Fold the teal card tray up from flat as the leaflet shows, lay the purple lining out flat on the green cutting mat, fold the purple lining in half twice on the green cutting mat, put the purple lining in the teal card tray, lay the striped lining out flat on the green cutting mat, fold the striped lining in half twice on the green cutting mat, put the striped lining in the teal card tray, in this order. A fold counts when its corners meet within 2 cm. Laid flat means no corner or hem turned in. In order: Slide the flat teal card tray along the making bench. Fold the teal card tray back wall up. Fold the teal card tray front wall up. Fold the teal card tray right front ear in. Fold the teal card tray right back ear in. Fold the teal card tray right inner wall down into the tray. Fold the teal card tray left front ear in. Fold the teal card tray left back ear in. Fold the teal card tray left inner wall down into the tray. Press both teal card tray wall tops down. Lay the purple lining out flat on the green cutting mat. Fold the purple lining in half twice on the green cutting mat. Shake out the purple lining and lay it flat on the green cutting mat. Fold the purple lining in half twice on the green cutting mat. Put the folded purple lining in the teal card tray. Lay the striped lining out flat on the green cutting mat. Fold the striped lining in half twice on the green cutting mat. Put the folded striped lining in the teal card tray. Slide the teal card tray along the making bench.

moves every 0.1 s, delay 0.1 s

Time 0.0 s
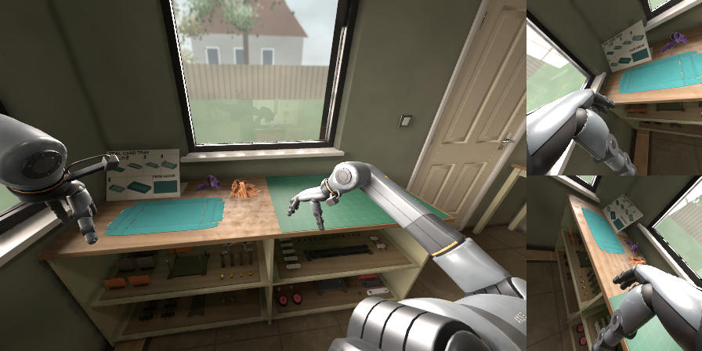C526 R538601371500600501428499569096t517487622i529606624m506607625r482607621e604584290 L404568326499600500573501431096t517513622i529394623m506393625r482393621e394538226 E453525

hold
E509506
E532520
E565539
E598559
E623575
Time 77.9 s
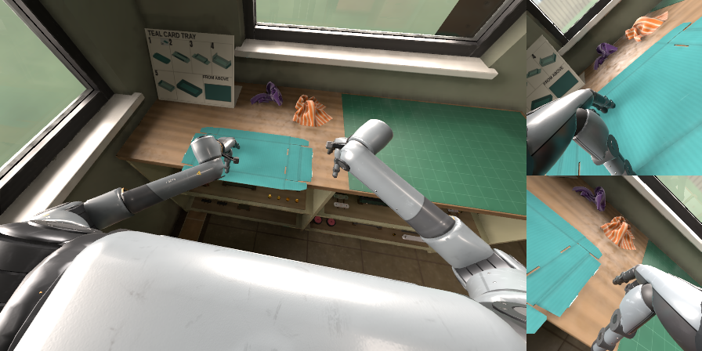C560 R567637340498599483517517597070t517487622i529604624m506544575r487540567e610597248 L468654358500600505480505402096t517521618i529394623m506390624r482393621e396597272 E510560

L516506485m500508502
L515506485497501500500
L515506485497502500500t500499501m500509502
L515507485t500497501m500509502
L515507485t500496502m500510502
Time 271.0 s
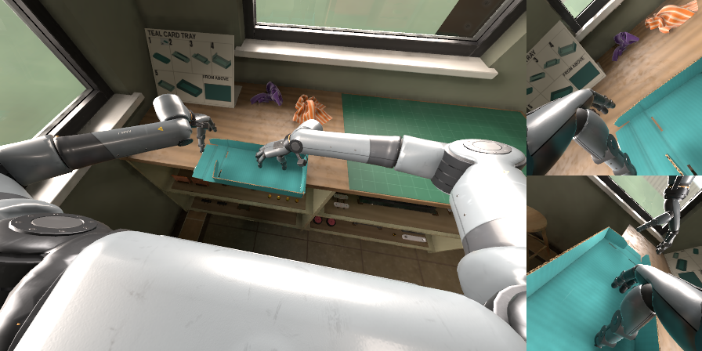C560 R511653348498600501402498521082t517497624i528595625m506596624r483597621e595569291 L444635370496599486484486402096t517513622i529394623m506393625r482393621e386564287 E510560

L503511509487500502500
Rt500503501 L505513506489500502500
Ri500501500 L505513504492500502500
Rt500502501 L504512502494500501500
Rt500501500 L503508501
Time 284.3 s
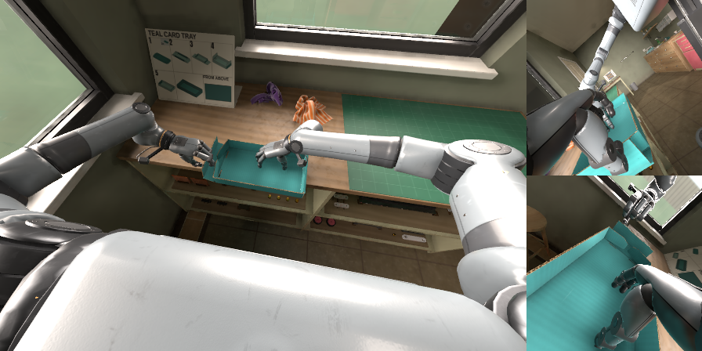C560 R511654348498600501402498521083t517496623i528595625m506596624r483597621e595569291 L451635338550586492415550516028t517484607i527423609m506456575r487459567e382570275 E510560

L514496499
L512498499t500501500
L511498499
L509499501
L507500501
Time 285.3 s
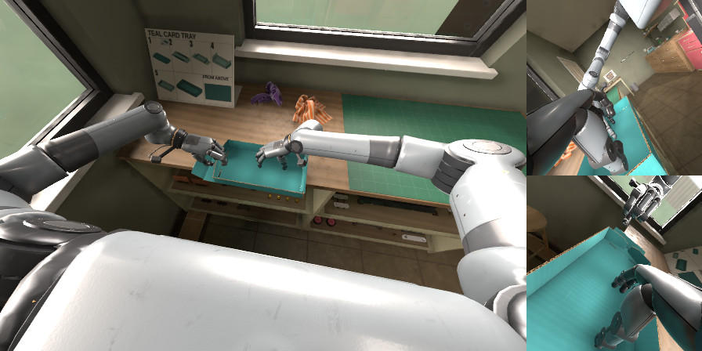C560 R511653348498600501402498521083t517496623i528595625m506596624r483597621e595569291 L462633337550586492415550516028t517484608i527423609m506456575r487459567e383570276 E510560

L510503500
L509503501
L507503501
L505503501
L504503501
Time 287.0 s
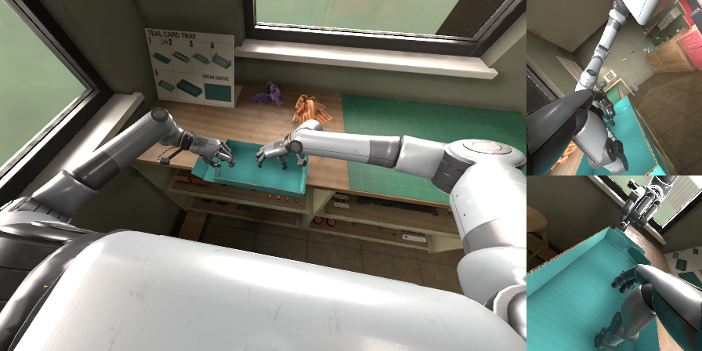C560 R511653348498600501402498521083t517496623i528595625m506596624r483597621e595569291 L468634336550586492415550516028t517484608i527423609m506456575r487459567e388587270 E510560

R502508499 Lt500504504i500496504e517527489
L498501503499497501500t500509511i501491511
L496500504499494502500t500513515i501489515
L495499505500491503500t500516511i501485511
L494499505499488503500t500517505i501484505
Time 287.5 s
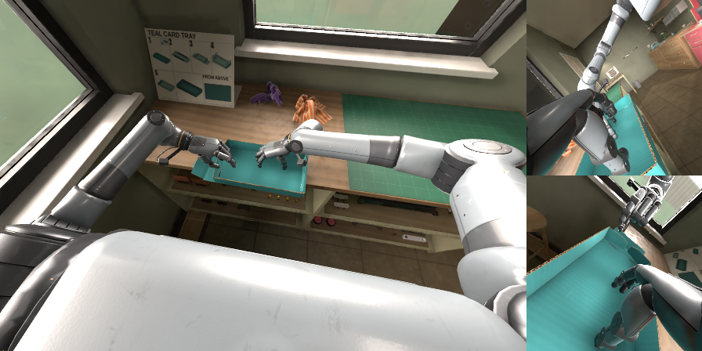C560 R511653348498600501402498521083t517496623i528595625m506596624r483597621e595569291 L466634338548588496413548509049t517498622i528409624m506456575r487459567e393596264 E510560

L493499506499486504500t500514500i501486500
L492499507499484505500
L491499507499484505500t500504499
L491499508499484505500t500502499
L491500508499483505500
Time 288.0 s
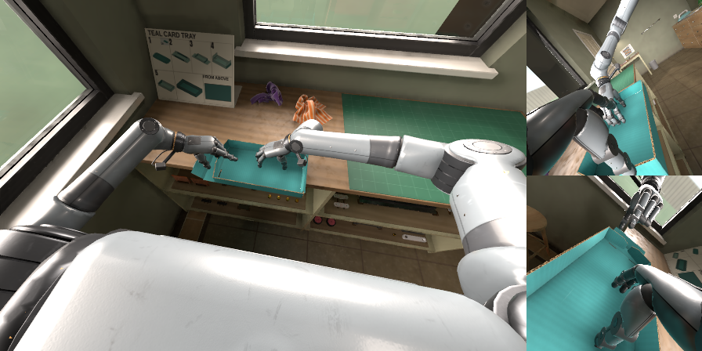C560 R511653348498600501402498521083t517496623i528595625m506596624r483597621e595569291 L462633341541591506410541485069t517512622i529396624m506456575r487459567e389594257 E510560

L491500508499483505500
L491499507499484505500
L491499507499484505500
L492500508499484505500
L492500508499484505500
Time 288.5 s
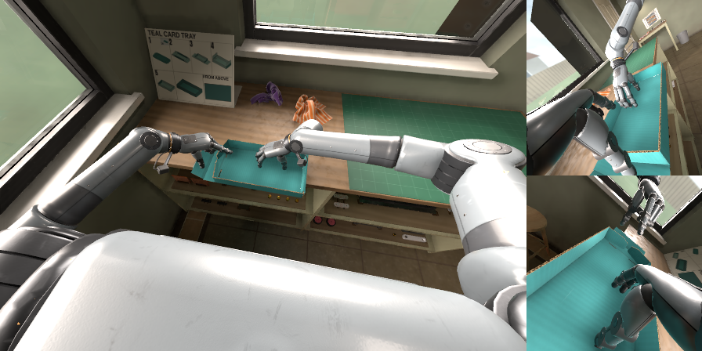C560 R511653348498600501402498521083t517496623i528595625m506596624r483597621e595569291 L456633345528595515417531454070t517513622i529396624m506456575r487459567e384588250 E510560

L494501508498483504500
L495502507497483504500
L496503507497484503500
L497503507496484503500
L497504507496483503500
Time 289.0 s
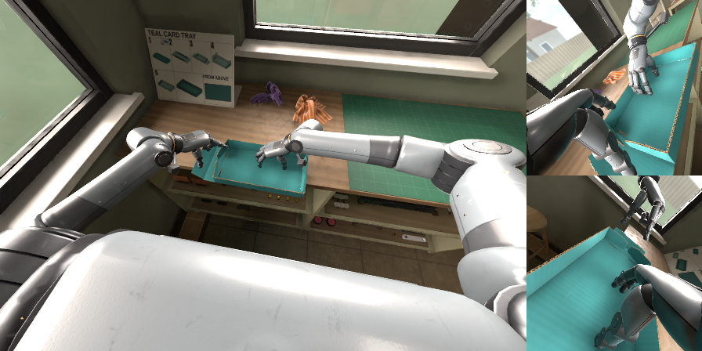C560 R511653348498600501402498521083t517496623i528595625m506596624r483597621e595569291 L453633348516597516433523429070t517513622i529396624m506456575r487459567e386591247 E510560

L498503507496483502500
L498503508496483502500
L498504508496484503500
L498505507495484503500
L497504507495484503500
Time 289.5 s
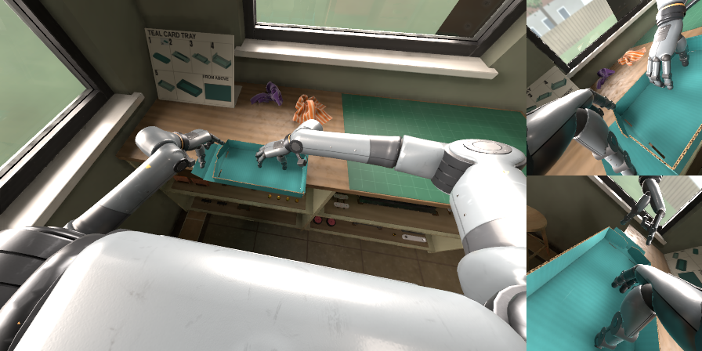C560 R511653348498600501402498521083t517496623i528595625m506596624r483597621e595569291 L451635351508599513455515412070t517513622i529396624m506456575r487459567e392599246 E510560

L497504508496484503500
L497504508496483503500
L498506507495484503500
L499509507496485503500
L499513505497490502500
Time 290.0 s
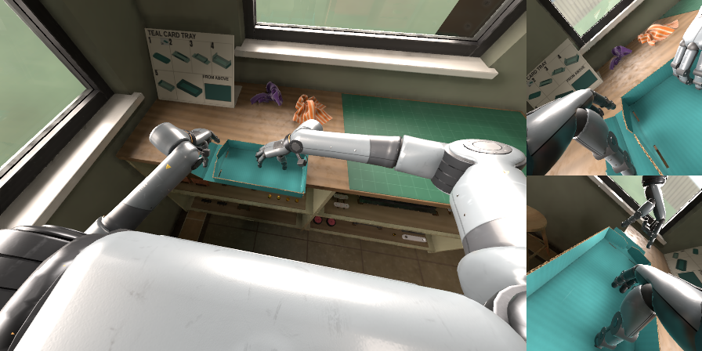C560 R511653348498600501402498521083t517496623i528595625m506596624r483597621e595569291 L449637354501600505483505402070t517513622i529396624m506456575r487459567e400606251 E510560

L499516503498495501500
L499518502
L499517502
L500515501500500500500
L502513501
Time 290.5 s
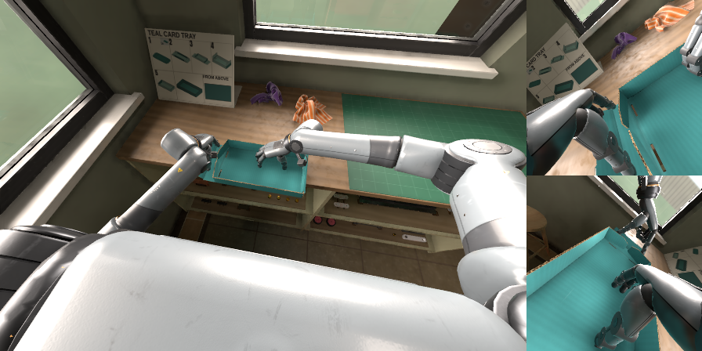C560 R511653348498600501402498521083t517496623i528595625m506596624r483597621e595569291 L449646355499600503491503400070t517513622i529396624m506456575r487459567e404610251 E510560

L506510500
L510507499
L514504499
L516502498
L518501498
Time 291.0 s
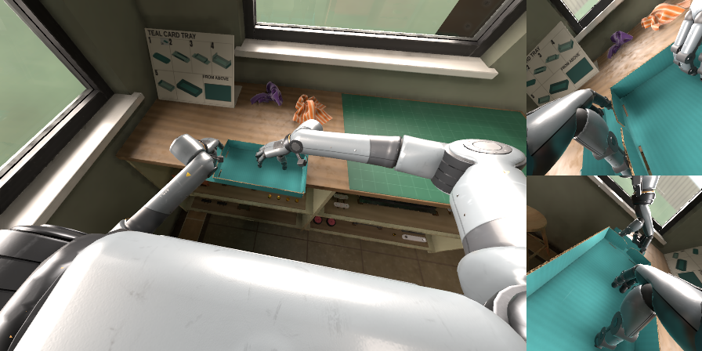C560 R511653348498600501402498521083t517496623i528595625m506596624r483597621e595569291 L454649354499600503491503400070t517513622i529396624m506456575r487459567e407611251 E510560

L519500498
L519500499i500498499
L520501500
L520501501i501497499
L520500502i501495498
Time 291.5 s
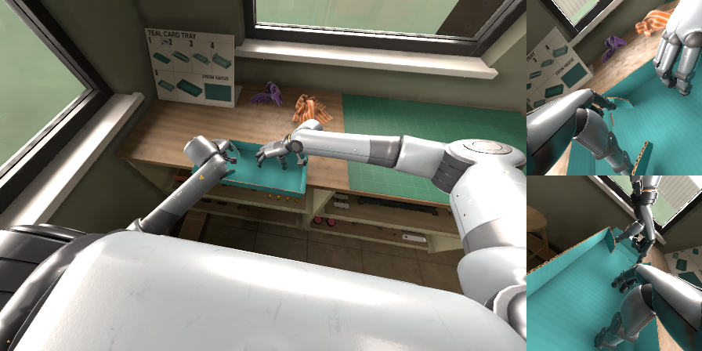C560 R511653348498600501402498521083t517496623i528595625m506596624r483597621e595569291 L464649353499600503491503400069t516512622i529398625m506456575r487459567e412614253 E510560

L518501502
L516501503t501501500i500496499
L513501504i500495498
L509500504t501501499
Lt500501500
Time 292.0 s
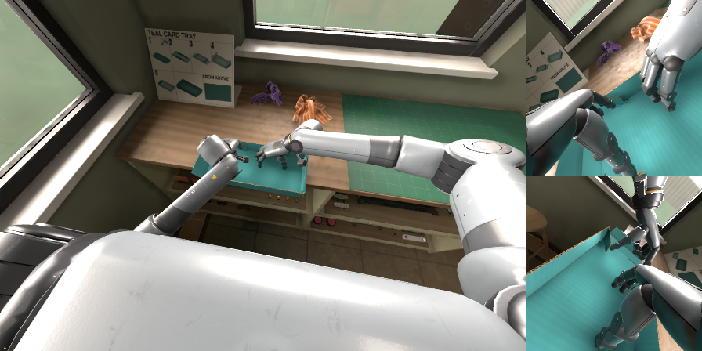C560 R511653348498600501402498521083t517496623i528595625m506596624r483597621e595569291 L473649354499600503491503400071t517513622i529394623m506456575r487459567e418617258 E510560

L501501500
L499501496
L498501491
L497502488i500501501
L498501489i500502501
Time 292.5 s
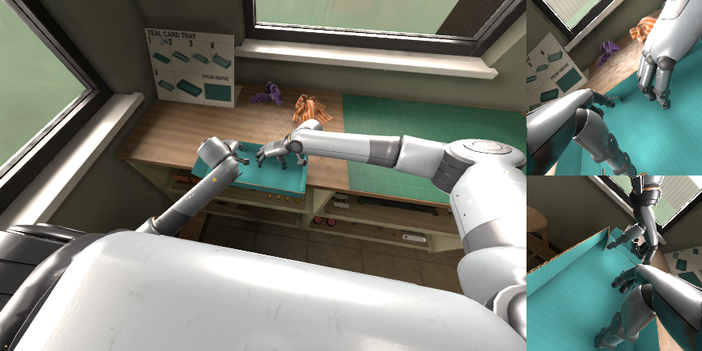C560 R511653348498600501402498521083t517496623i528595625m506596624r483597621e595569291 L472649350499600503491503400072t517513622i529392623m506456575r487459567e416617254 E510560

L498501490
L499501493
hold
L500500500
hold
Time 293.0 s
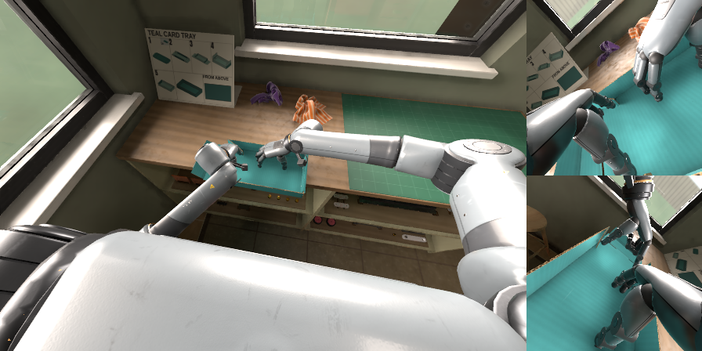C560 R511653348498600501402498521083t517496623i528595625m506596624r483597621e595569291 L472649347499600503491503400071t517513622i529394624m506456575r487459567e416616251 E510560

L500501501
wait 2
L494501506
L488501510
L483500512
L481500512
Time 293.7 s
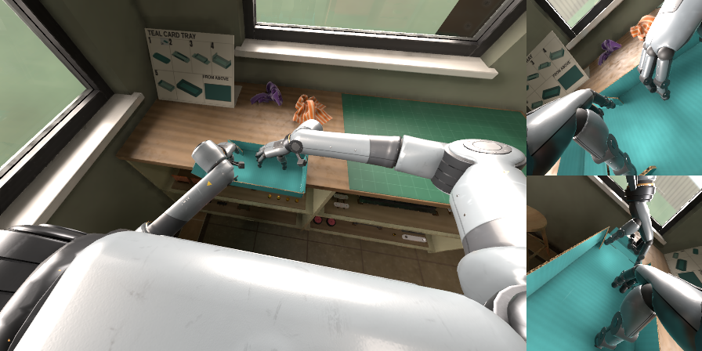C560 R511653348498600501402498521083t517496623i528595625m506596624r483597621e595569291 L468649349499600503491503400071t517513622i529394624m506456575r487459567e415616252 E510560

L481500510
L481501508e489493500
L481501506
L482500504
L484498504
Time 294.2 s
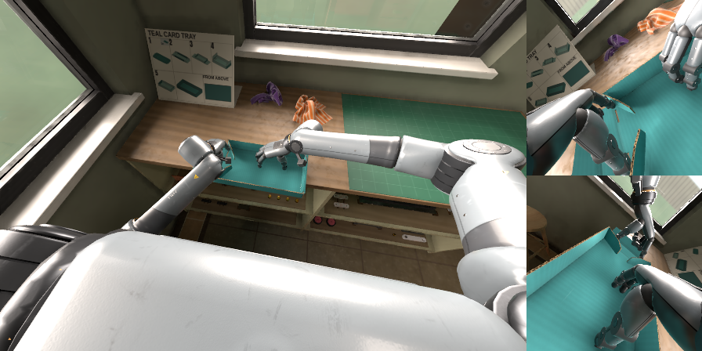C560 R511654348498600501402498521083t517496623i528595625m506596624r483597621e595569291 L458649353499600503491503400071t517513622i529394624m506456575r487459567e409613252 E510560

L486495504
L487488503
L490483502
L491480502
L492480503
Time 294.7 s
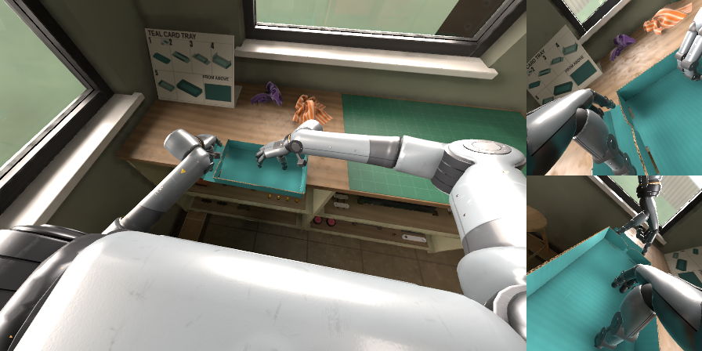C560 R511654348498600501402498521083t517496623i528595625m506596624r483597621e595569291 L451643354499600503491503400072t517513622i529394624m506456575r487459567e405610252 E510560

L495487502
hold
hold
hold
L499500501501502500500t500495502i500505502
L497500500502505499500t500489502i499511502
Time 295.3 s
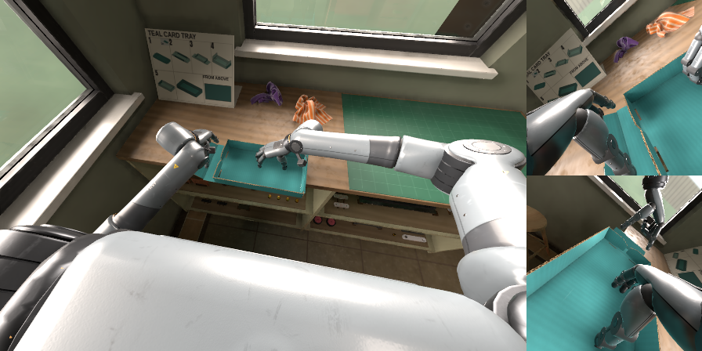C560 R511654348498600501402498521083t517496623i528595625m506596624r483597621e595569291 L449638354499600504490504401070t517513622i529395624m506456575r487459567e403609252 E510560

L496500499502509498500t500489502i499511501
L495500498503512498500t500490501i499511499
L493499498504514498500t499491496i499509494
L492499497505516497500t500490492i499511488
L492499497505517497500t500490487i499511485
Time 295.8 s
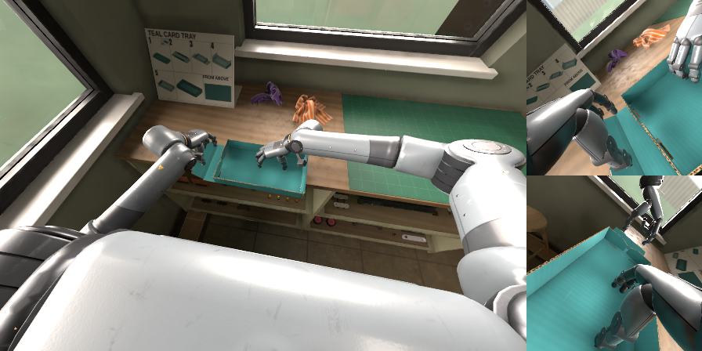C560 R511654348498600501402498521083t517496623i528595625m506596624r483597621e595569291 L446638353505599510467511406042t517494621i527416620m506456575r487459567e396603247 E510560

L492499497505517497500t500490487i500504493
L492499497505516497500t500496493i500503495
L491499497505516496500t500498498i500500499
L491499496504517496500t500499502i500504498m500500499r500500499
L491499497504517497500t500499498i500501499m500499500
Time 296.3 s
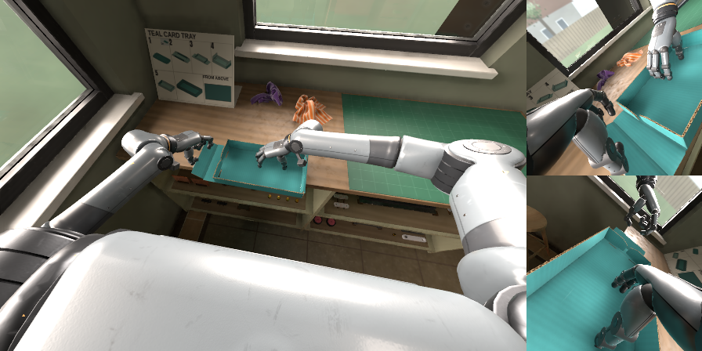C560 R511654348498600501402498521083t517496623i528595625m506596624r483597621e595569291 L442637351514598517443521421031t517486610i527422610m506456575r487459567e388593244 E510560

L491500497505516497500t500498499i500502499m500500499
L491500497505516497500t500499498i500499500m500500501
L492502497504517497500t500500499i500499500r500500501
L492502497503517496500
L493504497502517494500
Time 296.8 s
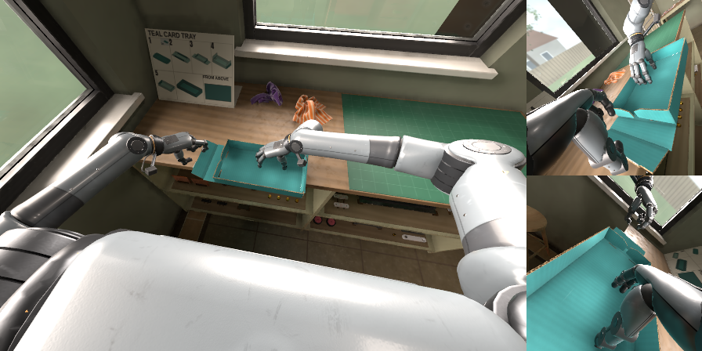C560 R511654348498600501402498521083t517496623i528595625m506596624r483597621e595569291 L438637349524595520423531444029t517484608i527423609m506456575r487459567e381582246 E510560

L493506496501517494500
L493508496501517494500
L493509496501517494500
L493509496500517494500
L493509496500517494500
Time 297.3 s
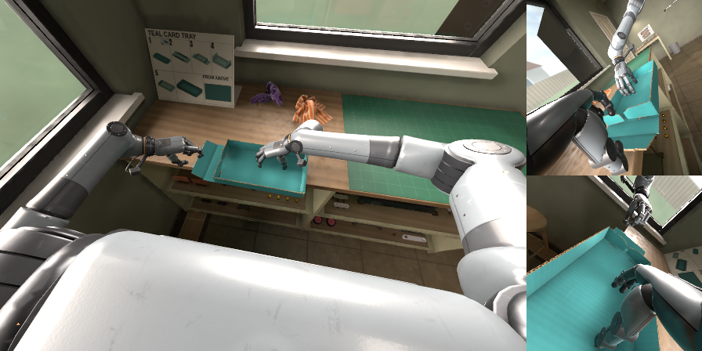C560 R511654348498600501402498521083t517496623i528595625m506596624r483597621e595569291 L434640346541590511414543474029t517485608i527423609m506456575r487459567e386591252 E510560

L493509496500517494500
L493509496501517494500
L492509496501516494500
L493510496500516494500
L496510497500517494500
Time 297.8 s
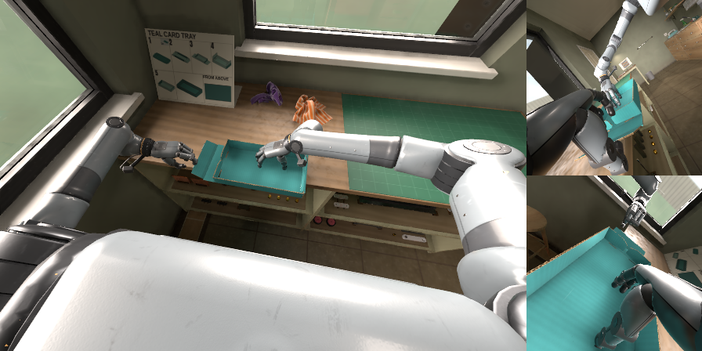C560 R511654348498600501402498521083t517496623i528595625m506596624r483597621e595569291 L431644343553585500415553499029t517485608i527423609m506456575r487459567e390594261 E510560

L499511497501516495500
L505512497500510497500
L510513497
L514512496
L517511497e501503496
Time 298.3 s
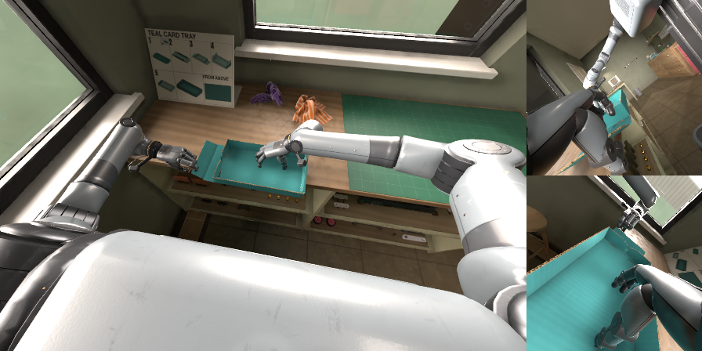C560 R511654348498600501402498521083t517496623i528595625m506596624r483597621e595569291 L433650341557581491420558515029t517485608i527423609m506456575r487459567e396597271 E510560

L517509498
L516506498
L514503498500500500500
L512501499
L508498500
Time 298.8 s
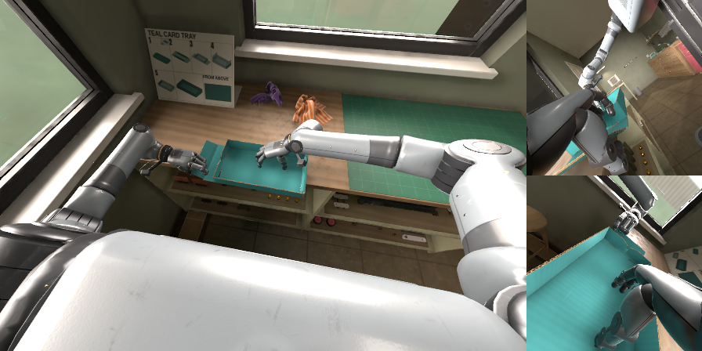C560 R511653348498600501402498521083t517496623i528595625m506596624r483597621e595569291 L441653339557582491420558515029t517485608i527423609m506456575r487459567e397599269 E510560

L505496500
L503493500
L503491500
L503490501
L504489500
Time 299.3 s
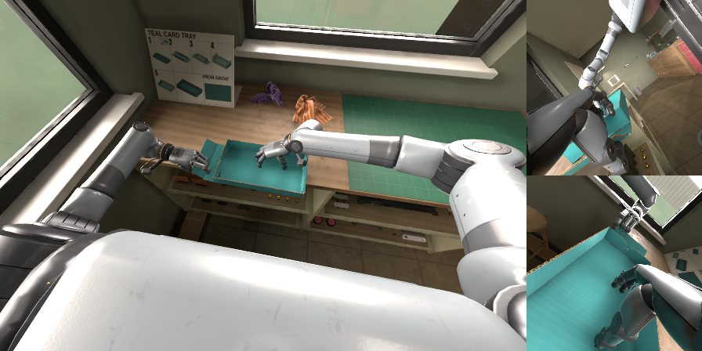C560 R511653348498600501402498521083t517496623i528595625m506596624r483597621e595569291 L444649338557582491420558515029t517485608i527423609m506456575r487459567e396599267 E510560

L505489500
L506489500
L507489500
L508489499t500499499
L508490499
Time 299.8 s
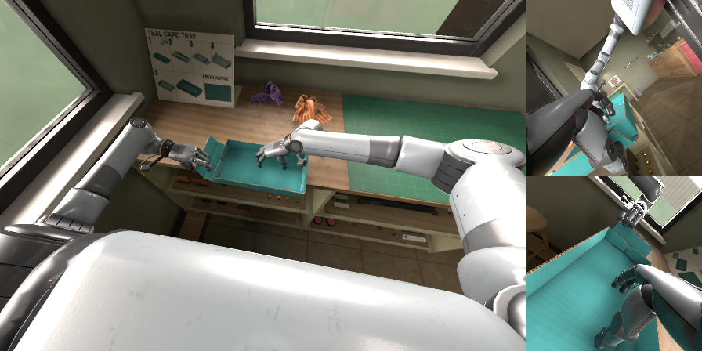C560 R511653348498600501402498521083t517496623i528595625m506596624r483597621e595569291 L447644338557582491420558515030t517486608i527423609m506456575r487459567e395598266 E510560

L509492499
L508494499
L506495500
Lt500498499r500501499
L502500501
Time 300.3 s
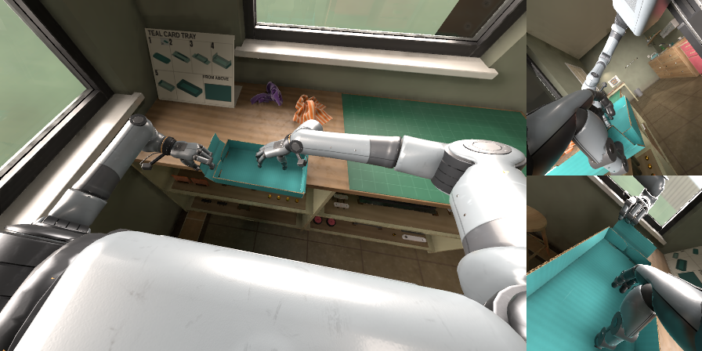C560 R511653348498600501402498521083t517496623i528595625m506596624r483597621e595569291 L450640337557582491420558515030t517486608i527423609m506456575r487459568e394597264 E510560

hold
hold
hold
L503498501500500502500t500498499
L505495501501500503500
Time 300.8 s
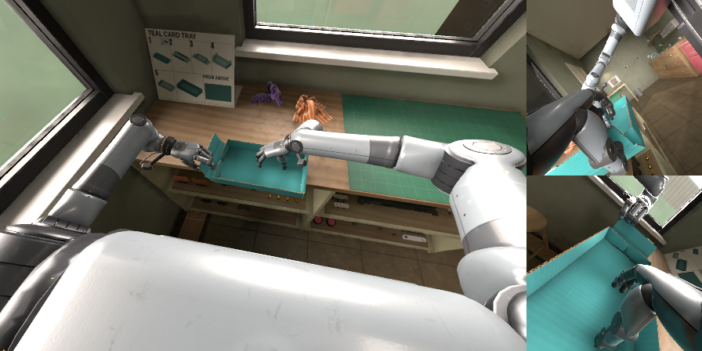C560 R511653348498600501402498521083t517496623i528595625m506596624r483597621e595569291 L451639337556582491419557515029t517485608i527423609m506456575r487460567e394597264 E510560

L507493500501500504500
L509493500500500504500
L510493499500500504500
L511493499501500503500e496495499
L513494498
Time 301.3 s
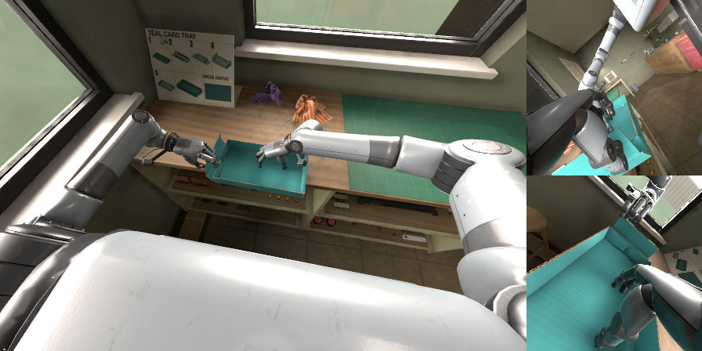C560 R511654348498600501402498521083t517496623i528595625m506596624r483597621e595569291 L455635336550586492415551516028t518484607i527423609m506456575r487460566e392595264 E510560

L513495498
L513497498t499500500
L513499499
L512500499t499501500
L512501499t500501500
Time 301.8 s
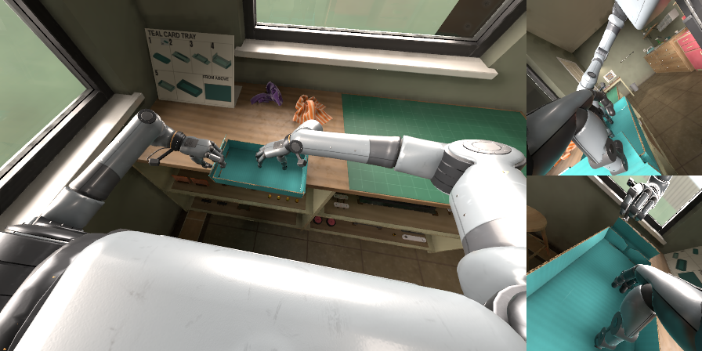C560 R511654348498600501402498521083t517496623i528595625m506596624r483597621e595569291 L461634335550586492415550516028t517484607i527423609m506456575r487460566e392595264 E510560

L512502499
L511502500
L509503500
L507503500
hold
